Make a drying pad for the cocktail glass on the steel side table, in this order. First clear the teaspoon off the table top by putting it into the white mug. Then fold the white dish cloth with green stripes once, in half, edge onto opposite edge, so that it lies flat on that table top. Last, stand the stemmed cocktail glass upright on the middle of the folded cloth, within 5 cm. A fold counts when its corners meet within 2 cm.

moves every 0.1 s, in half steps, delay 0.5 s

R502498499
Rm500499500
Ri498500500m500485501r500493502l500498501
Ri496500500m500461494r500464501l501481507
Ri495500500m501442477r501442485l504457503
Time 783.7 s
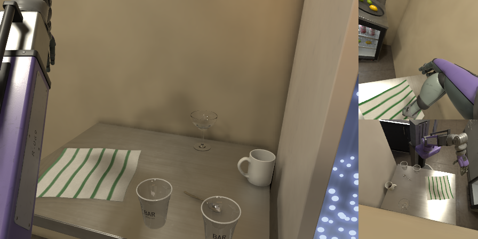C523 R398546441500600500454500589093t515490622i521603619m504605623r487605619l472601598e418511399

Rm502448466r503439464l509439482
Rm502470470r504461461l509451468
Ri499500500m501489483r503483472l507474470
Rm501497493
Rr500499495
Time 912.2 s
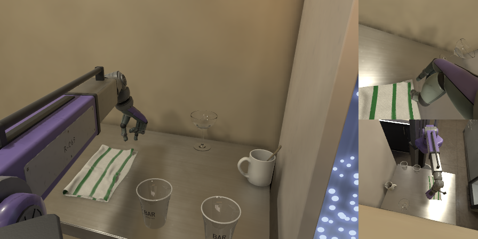C523 R454617479481597485577524559010t515527622i515568623m506536587r491531579l482532570e442561442

hold
hold
hold
R500500500
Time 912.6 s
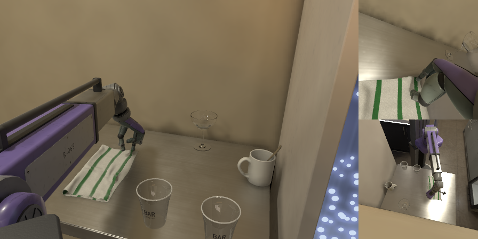C523 R452625478481597485577524559010t515527622i515568623m506536587r491531579l482532570e441568441

hold
R500502500
hold
R499502498
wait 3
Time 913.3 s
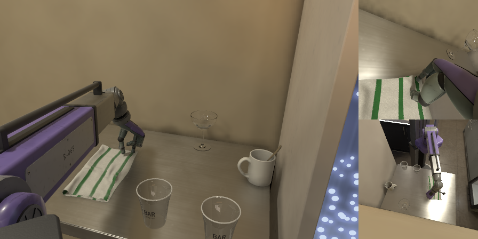C523 R452627477481597486577524559010t515527622i515568623m506536587r491531579l482532570e441569441

R500480497i500501500
R500456497
R502438499
R500438500
R500458500
R499478498
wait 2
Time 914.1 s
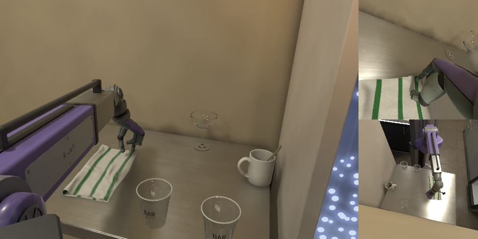C523 R452622477481597486577524559010t515527622i515568623m506536587r491531579l482532570e441564440

R502500499
hold
hold
hold
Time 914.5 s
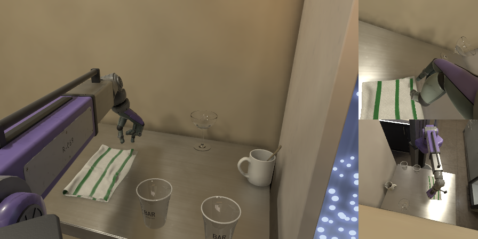C523 R452615477481597485577524559010t515527622i515568623m506536587r491531579l482532570e441559440

hold
Rt500499501i500503500m500501501
Rt500484504i500521499m499510512r500502504l500501502
Rt498462500i502543490m497537526r497522527l498508516
Rt498447489i504553480m496571523r493561536l491536532
Rt501452480i506540480m499582505r497584521l486573519
Rt500472483i505518487m501560491r498575498l487578495
Rt501488489i503509492m501528489r502543488l495557477
Rm501510494r502516492l500523483
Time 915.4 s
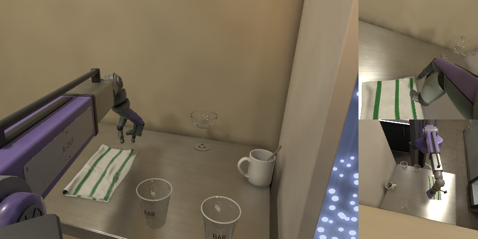C523 R452615477481597485577524559028t515518625i515580623m506542594r491532581l482533572e441559440

Ri500503497r501509493l502508491
R512488499500504497500t500503501i500494505m500497503r500499502l503497503
R533466500504510492500t500507504i500490508m500492507r500497504l502496505
R558444503508516484500t500509508i500489509m500489510r500495504l501497504
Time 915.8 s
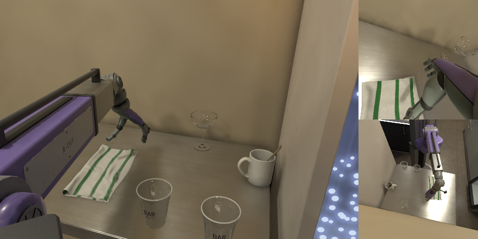C523 R452615477481597485577524559093t514465608i521627603m504626607r486619608l467608593e441559440

R578428506510520480500t500505505i500495504m500496504r500495504l501498503
R589424510511522479500t501503504i500497502m500496503r500495504l501497503
R597426514510522480500t500503502i500499501
R605432518509520483500t500505503
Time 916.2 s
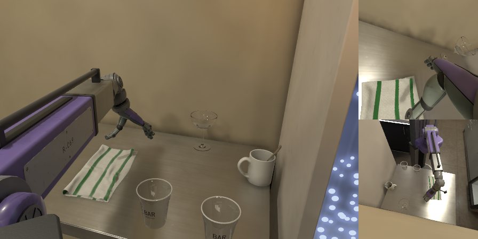C523 R453614477482597486578523558093t515465606i521627602m504629605r488628603l470620582e442558440

R608440523508518484500t500500499
R611448526506516488500t500501501m500501500
R613454529505516491500t500504502i500497501m500498501
R616462532504512495500t500499500i500500501m500500501
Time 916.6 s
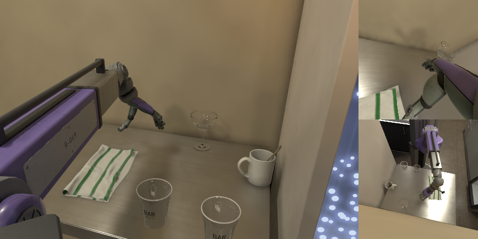C523 R468602479492600494587510548093t515472613i521619609m504622612r488622609l471616587e449549441

R617468534503510498500t500499499i500501500
R614476536502508499500
R609482537501506502500
R596492533501504502500
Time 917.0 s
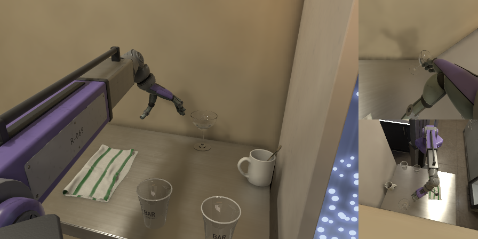C523 R489591484501600499593500537093t515474615i521619609m504621613r488621610l471615588e462542447

R571506524500502503500
R543512513
R519508505
hold
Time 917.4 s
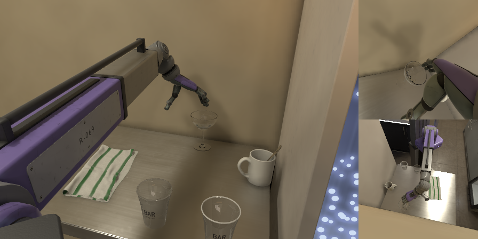C523 R510585491501600500595499531093t515475615i521619610m504620614r488621610l471615588e480538456

hold
hold
hold
hold
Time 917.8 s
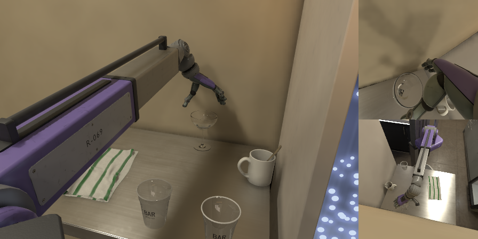C523 R523586496499600499595501530093t515475615i521619610m504621614r488621610l471615588e490538461

R496498498
R496496498
R496496498
hold
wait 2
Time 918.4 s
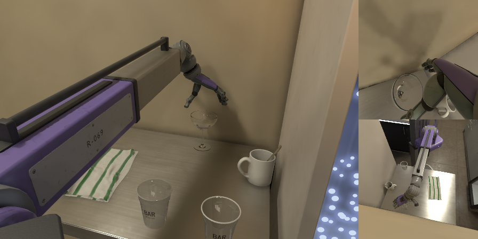C523 R523587496500600499595500530093t515475615i521619610m504621614r488621610l471615588e490539460

R499518498
R500538497
R500554497503500500500
R500552497
R499546498
R499536498
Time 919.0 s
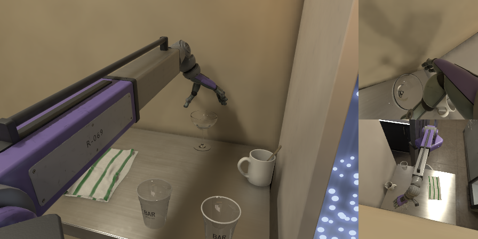C523 R523586496500600499595500530093t515475615i521619610m504621614r488621610l471615588e489539460

R499522498
hold
hold
hold
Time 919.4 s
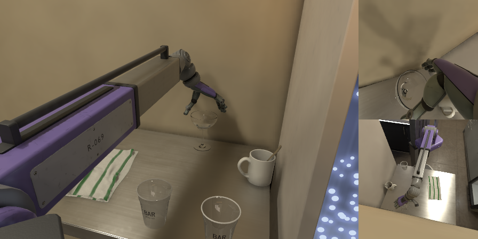C523 R523596496500600501595500530093t515475615i521619610m504621614r488621610l471615588e490548460

Rt500502501i500496502m500497502r500497502
Rt500506502i500493504m500493504r500494504l500497503
Rt500509504i500490506m500490506r500491506l500494506
Rt500511505i500489507m500489506r500489507l501491507
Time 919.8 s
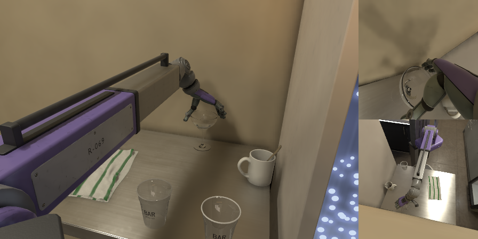C523 R523600496500600501595500530093t515475615i521619610m504621614r488621610l471615588e490551460

Rt500509505i500490506m500489505r500489506l501490508
Ri500490505m500489503r500489503l500491506
Rt500497500i500502499m500489502r500489501l500491505
Rt500491495m500493501r500495500l500492504
Rt500494496i500500499m500499500r500497500l500496502
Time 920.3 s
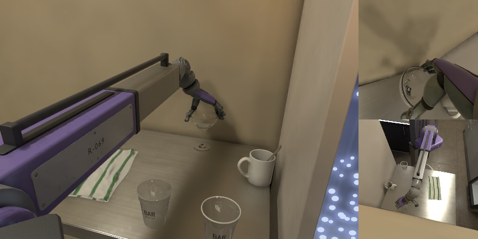C523 R523600496500600501595500530093t515483619i521609616m504611620r488612616l471609593e490551460

Rt500511502i500493502m500499500
Rt500521506i500490504m500498501
Rt500522506i500490504m500496501
Rm500495501
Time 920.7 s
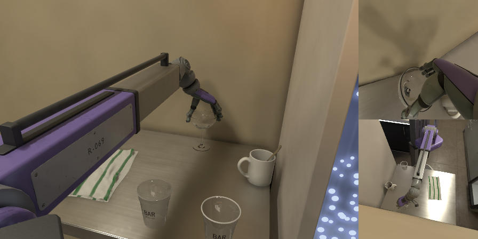C523 R523600496500600501595500530093t515482620i521608617m504599623r488598619l472598600e490550460

Rt500514502i499489503m500494500
hold
hold
R500480497
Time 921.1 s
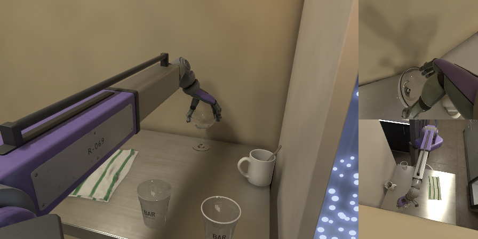C523 R523600496500600501595500530093t515488621i521605618m504600623r488598620l472596601e490550460

R496458495
R476442485
R452442474
R426458459
R411480453
R403492449t498512502i500489503m501493501
